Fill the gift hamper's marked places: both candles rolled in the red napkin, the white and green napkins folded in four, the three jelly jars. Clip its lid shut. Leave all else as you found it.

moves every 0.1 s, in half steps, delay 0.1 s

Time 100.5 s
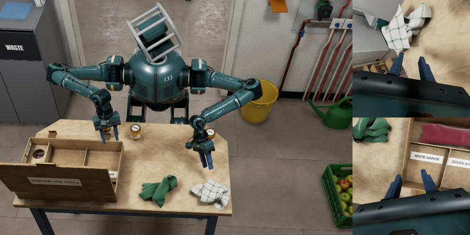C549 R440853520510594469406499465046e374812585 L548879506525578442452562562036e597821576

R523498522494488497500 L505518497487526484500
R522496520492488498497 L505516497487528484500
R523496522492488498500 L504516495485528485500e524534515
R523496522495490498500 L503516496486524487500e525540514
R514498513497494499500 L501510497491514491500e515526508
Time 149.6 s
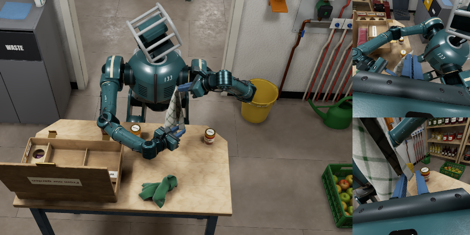C549 R519846539565524572574499433022e433856550 L512794547425556534540499592002e587817568

hold
hold
hold
hold
hold
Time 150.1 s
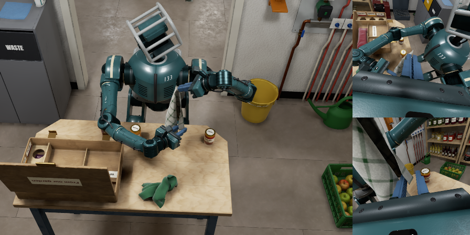C549 R519847540565525572574499433022e433857550 L512794547425556534540499592002e587817568

R500500500500500500495
hold
hold
hold
R500500500500500500494
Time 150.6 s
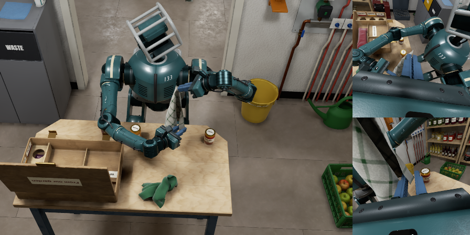C549 R519847540565524572574499433017e433857550 L512794547425556534540499592002e587817568

hold
R500500500500500500497
hold
hold
hold
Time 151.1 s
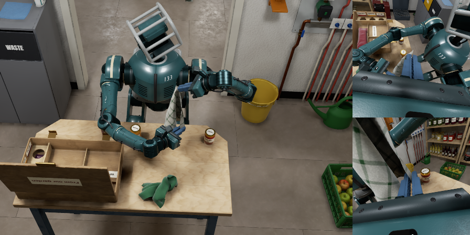C549 R519847540565524572574499433006e433857550 L512794547425556534540499592002e587817568

hold
hold
hold
hold
hold
hold
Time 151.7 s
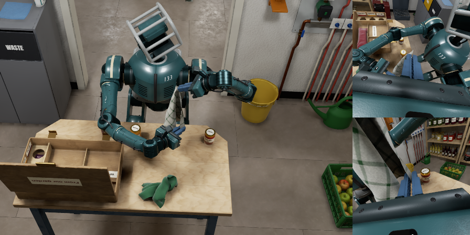C549 R519847540565524572574499433006e433857550 L512794547425556534540499592002e587817568

hold
hold
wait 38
R500500500500500500495
hold
hold
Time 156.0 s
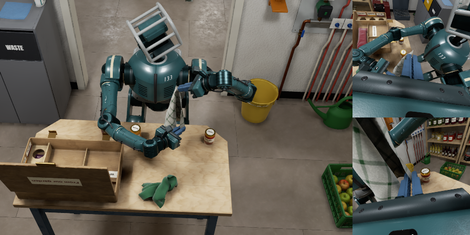C549 R519847540565524572574499433005e433857550 L512794547425556534540499592002e587817568

hold
hold
hold
R484496491494510506500 L508502498499496498500
R466494484490518512500 L517506498497494495500
R458490481489522513500 L520506499497492495500
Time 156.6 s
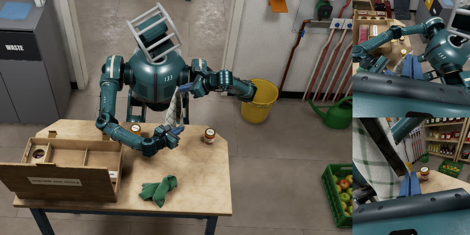C549 R517846539568528568571499429002e431856550 L514794547424557532538499592002e588818569

R460490480490522512500 L519506497499492494500
R458488481490520512500 L520506494499492494500
R457488482490520512500 L521506493497492495500
R459490483489522513500e444476509 L523506497497492495500
R460492485490522515500e447474510 L521506498497492495500
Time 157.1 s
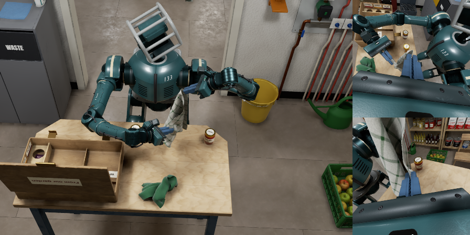C549 R506843534576542550556499417002e415852550 L519796546425562525531499595002e591818571

R461488491491520516500e452468512 L522514495498492492500
R464482496491518518500 L522522491500490491500
R469478501491518518500 L522524491497490490500
R468478503492520520500 L522526491497492490500
R465478503492520520500 L522526491498492492500
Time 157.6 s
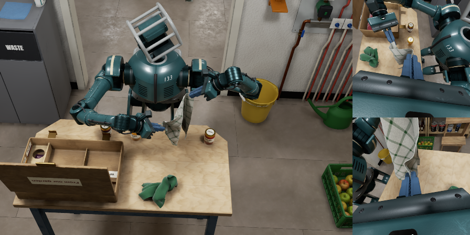C549 R497839532575558531539499408002e403844554 L525801544429568517523499597002e595819574

R465478503492520520500 L522526491500490491500
R466478504492518520500 L524526490499490489500
R469478505492518520500 L520526491497492490500
R477476508494518519500 L518526491497492490500
R486472512497518520500 L515528490499490489500
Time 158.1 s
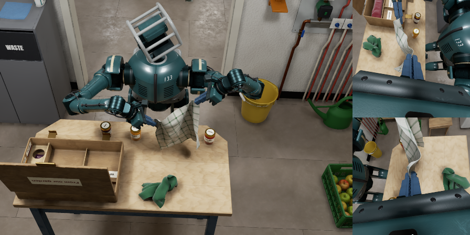C549 R488834533567573513522498402002e395833558 L531808541434574511515499599002e599822577

R489470513498518522500e503448514 L513528491501490488500e508500511
R490470515498516522500e508448514 L511528492499492489500
R490470515497516520500e509454513 L511528494498492488500
R489470513497518520500e512454514 L511528492498492488500
R488470511500518521500e515454515 L510528490499492489500
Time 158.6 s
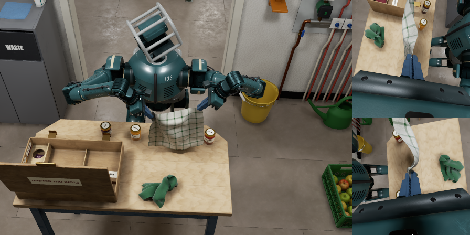C549 R485826537553585501506498400002e396820562 L534816539442581505506499600002e601822579

R488472511499516519500e515458515 L509526491499492489500
R493484508499510512500 L504516495
L502504499
R500500500500500500500
hold
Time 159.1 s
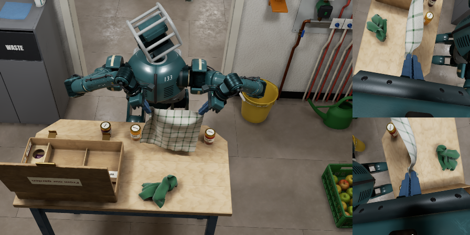C549 R483821539543590497497498400002e399812565 L536820538446584502502499600002e602823580

R500500500
hold
hold
hold
hold
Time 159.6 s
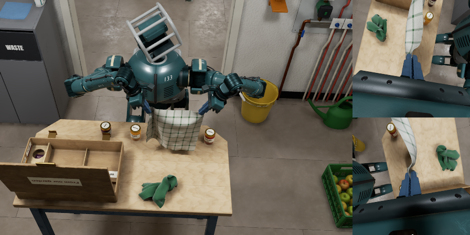C549 R483821539543590496497498400002e399812564 L536820538446584502502499600002e602823580

hold
hold
hold
hold
hold
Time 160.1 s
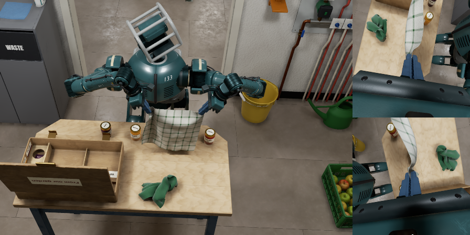C549 R483821539543590496497498400002e399812564 L536820538446584502502499600002e602823580

hold
hold
hold
hold
hold
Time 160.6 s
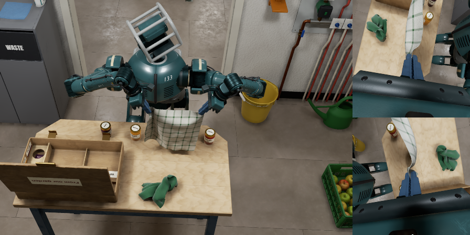C549 R483821539543590496497498400002e399812564 L536820538446584502502499600002e602823580

hold
hold
hold
hold
hold
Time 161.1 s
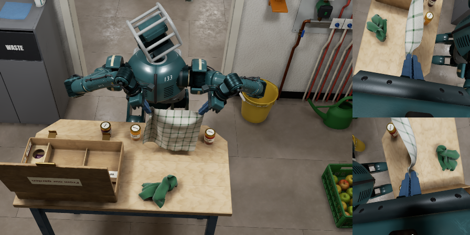C549 R483821539543590496497498400002e399812564 L536820538446584502502499600002e602823580

hold
hold
hold
hold
hold
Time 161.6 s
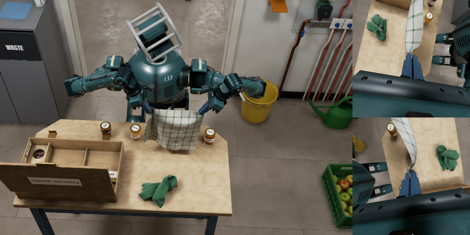C549 R483821539543590496497498400002e399812564 L536820538446584502502499600002e602823580

hold
hold
hold
hold
hold
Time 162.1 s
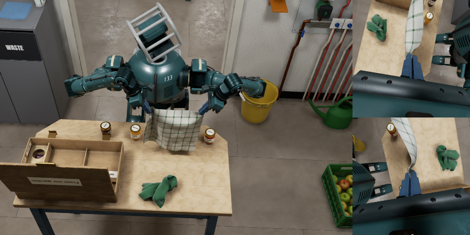C549 R483821539543590496497498400002e399812564 L536820538446584502502499600002e602823580

hold
hold
hold
R496504484499500507500 L498504483
R493506465501500515500 L497508465
R494508458502500517500 L497510456
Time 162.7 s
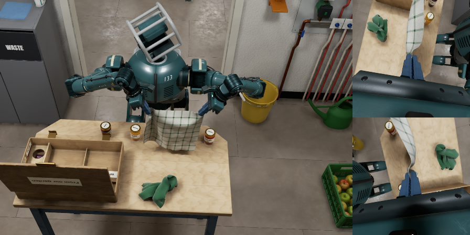C549 R482822536540592496497497400002e400812564 L535821535446584502503499600002e601823579

R493508461500500516500 L498508458
R491508462498500517500 L499506460
R493506461500502516500 L499506460
R494506458500502518500 L501506459502498499500
R494506458500500518500e545478503 L498508458
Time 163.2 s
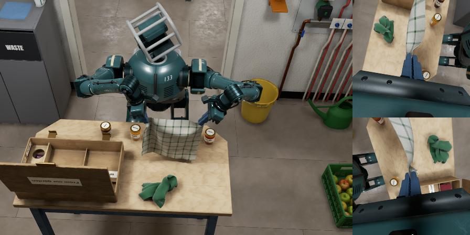C549 R480824525525597497497498400002e410810562 L535823524446584502502499600002e596823574

R494508458500500516500e545474508 L496508459
R495506460500500516500 L496506459
R495508460500500516500 L497504461e475488484
R495508462500500516500 L498504462
R495504478 L499502478
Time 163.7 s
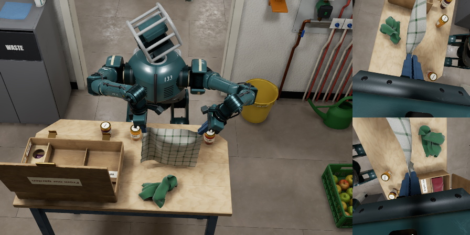C549 R478826514509600498498498400002e424806562 L534824513446584503502498600002e590822568

R498500492
R499500498498502501500 L500500500
R500500500
hold
hold
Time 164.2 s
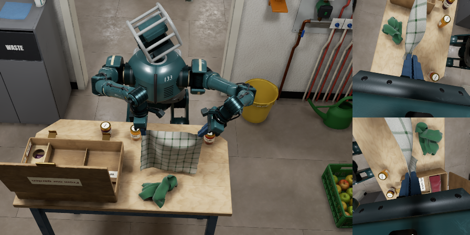C549 R477827512506600497498498400002e429806562 L534825511446584502502498600002e588821567

hold
hold
R500514504 L499514503
R500528509 L500528504
R498532510 L500532504
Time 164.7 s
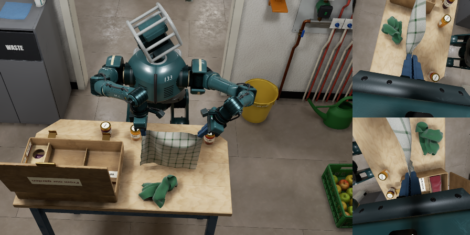C549 R477829513506600497498497400002e427806562 L534827511447584502502498600002e588822567

R500530509502500499500 L498532505
R498528510 L500532504
R498528510 L501530506498502501500
R499526519497500499500e467502502 L500526518496500502500
R501522531494500501500 L501522531496496500500
